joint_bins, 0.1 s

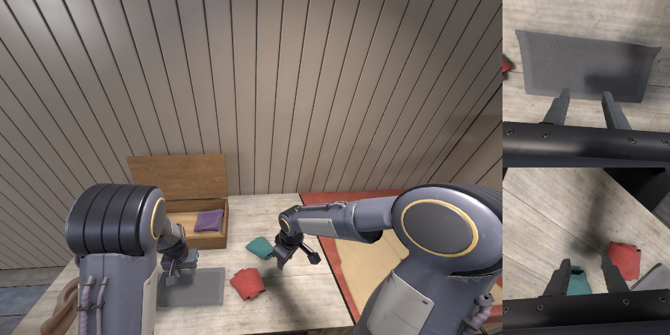R joints -27 21 -15 122 -20 44 -11, 362 -151 182, 0 0 -100, -64 77 0, 43. L joints -39 40 -50 121 18 30 -19, 382 215 111, 0 1 -100, 0 100 1, 45. Torso joints 563. Base. Camera 61 -7 795, 83 -6 -56, -8 -100 0

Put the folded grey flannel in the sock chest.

128 128 128 128 128 128 128 100 133 131 133 129 130 123 126 105 128 128 128 128
